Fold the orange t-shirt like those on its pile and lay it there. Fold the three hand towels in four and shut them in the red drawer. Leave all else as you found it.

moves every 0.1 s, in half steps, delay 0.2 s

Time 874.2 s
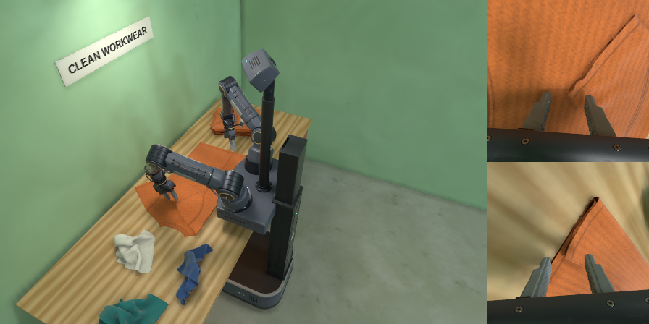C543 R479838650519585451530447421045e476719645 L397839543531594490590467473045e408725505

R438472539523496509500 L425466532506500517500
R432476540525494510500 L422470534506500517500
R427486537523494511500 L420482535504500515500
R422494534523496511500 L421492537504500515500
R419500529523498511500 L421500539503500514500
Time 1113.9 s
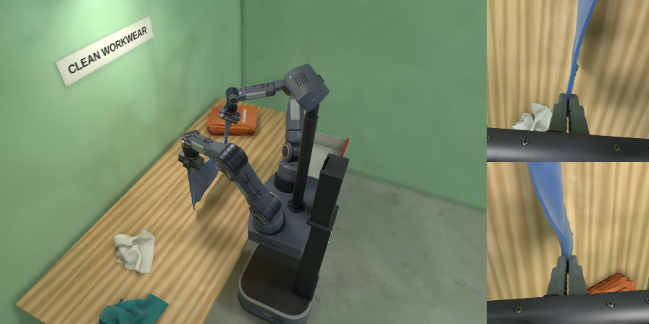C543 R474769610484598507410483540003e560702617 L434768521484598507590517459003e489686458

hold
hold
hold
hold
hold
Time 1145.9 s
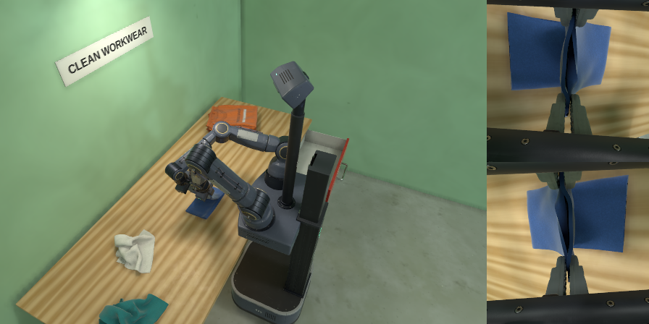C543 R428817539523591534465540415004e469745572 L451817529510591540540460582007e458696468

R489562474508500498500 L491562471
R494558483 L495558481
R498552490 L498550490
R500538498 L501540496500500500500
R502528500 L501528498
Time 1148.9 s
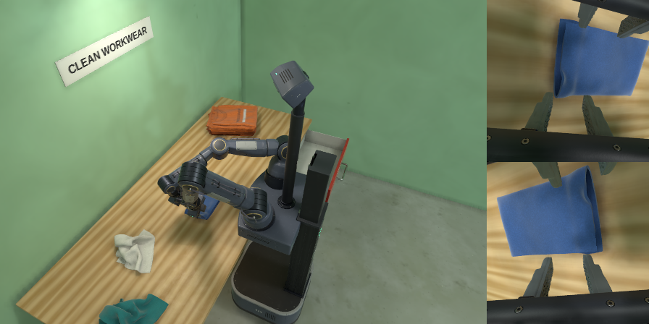C543 R422825529525591533455541421040e468756555 L442825510507592540529460587040e454702454

R508492533488528509500 L481492484482474503500
R510494532488526509500 L484494487482474503500
R514494531488526509500 L486494493482474503500
R516496531492528508500 L487496497484472502500
R516498531496528507500 L488498501485472500500
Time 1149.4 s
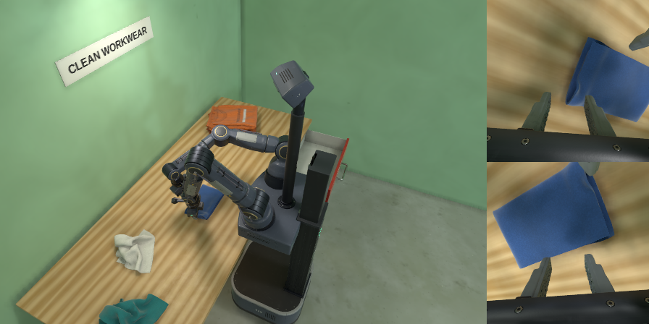C543 R424823538523596517434528431044e469750574 L437823506498596526507474596045e459695466

R517498533499528504500 L489498505487472497500
R517498535499528504500 L490498509488472495503
R518498537499528502500 L491500513488470495500
R518498537499530504500 L491500515488470495500
R517498535501528504500 L490500517488472495497
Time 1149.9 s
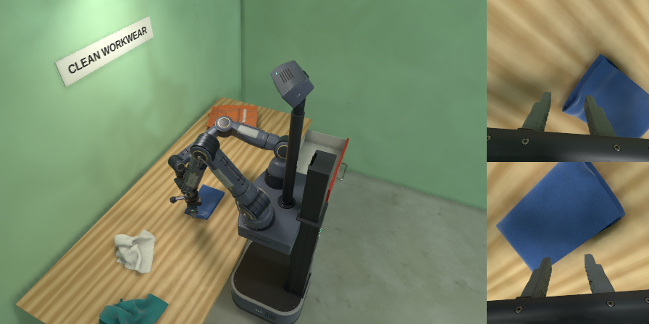C543 R427823546521597508417522449044e472746588 L433823506495599513482486597046e463693481

R517498533501528504500e518496539 L490498517488472495500
R517500533500528502500 L488498519488472495500
R517500533500530502504 L489498521488470495500
R516498531501530504500 L491498521488470495500
R516498529499530504500 L491498521488472495500
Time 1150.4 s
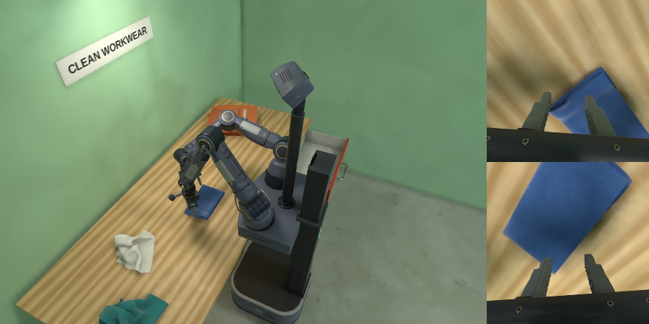C543 R431823555520598504406520472044e477744599 L430823511498600502457497590045e466695497

R515498525499528502500 L491498521490472494500
R512500524500528502500 L491500521492470494505
R513502519502530500500 L489504523494470493500
R513504519502532500500 L489506523494470493500
R515508517501530498500e514506521 L490510525496470493500
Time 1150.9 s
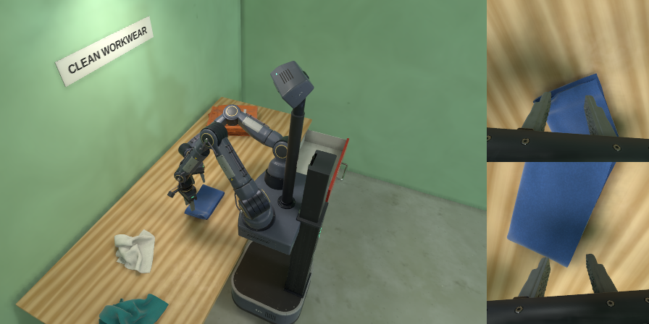C543 R434823561517598499402517497048e482741607 L427823517504600493435508576045e468699509

R517512516500530498503 L490512527497468495497
R516516514500530500500 L491516529497468495500
R516516514502530500500 L491516529497470495500
R515514511502526500500 L492516527499474494500
R513514509500524498496 L491514523499478494500
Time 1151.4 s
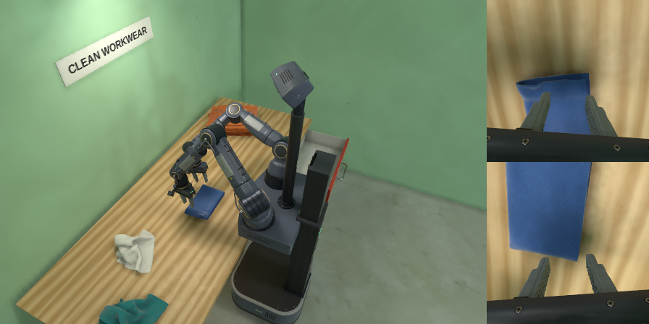C543 R438827566517598495405518524050e486741612 L424826524512599492418515555047e466707517

R510510506500518500500 L494510518499482496500
R507506502500512500500 L497506513498488499500
R504502501500506500506 L500504506500494500504
hold
hold
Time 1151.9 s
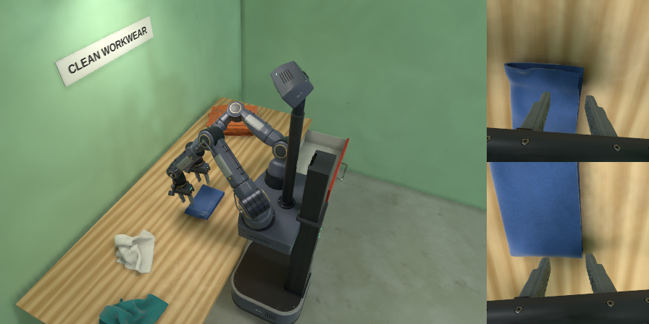C543 R440829568517598492410519539047e488741615 L422829529517598492410519540047e464713522

L501498498500500500497
hold
hold
L502498500500500500507
L502498500500500500514
hold
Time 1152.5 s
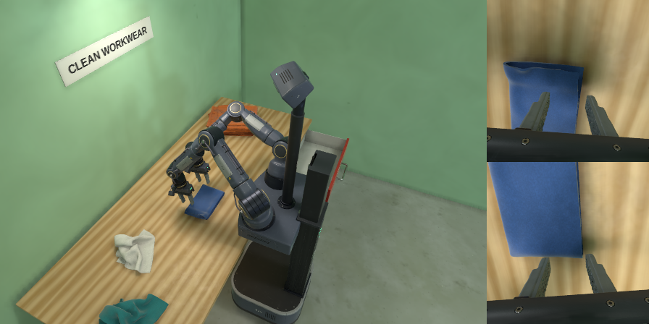C543 R440830568517598492410519540047e488741615 L422830529517598493410519540048e463713522

R501500498 L502500500
R501506498 L501506498
R501514498500500498504 L501514498500500498486
R501524498 L503524497
R501532498499500496500 L504532499499500496500
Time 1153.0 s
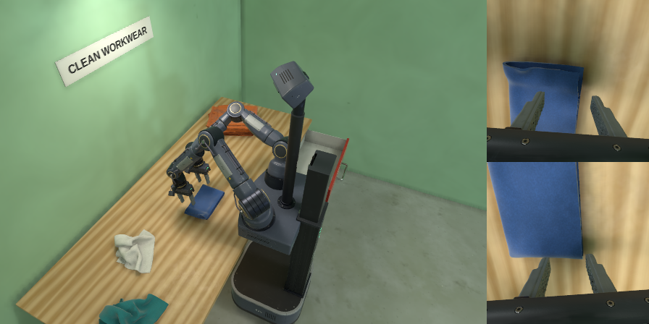C543 R440831568517598492410519540047e488741615 L422830529517598492410519540062e463713522

R501534498 L503536497499500496500
R501536496499500496500 L501536498497500497500
R501536496 L501536498
R503534495499500496500e491536498 L504534499500500498500
R503526495e496528501 L503526497500500498500
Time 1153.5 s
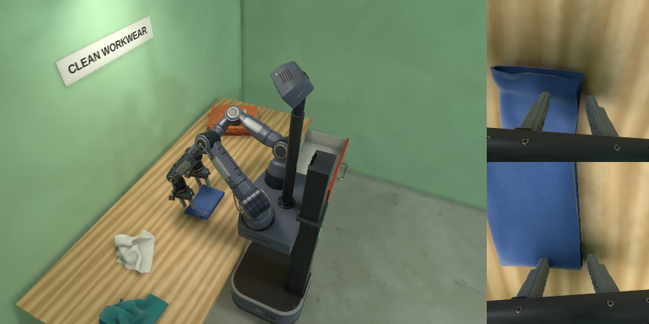C543 R440839567521597491411523540051e485746614 L423839528521597491411523540049e459720524

R501518498498500499503 L501516498500500498500
R500508500500500500500 L501506498
L501504498
hold
R500504502500500502495
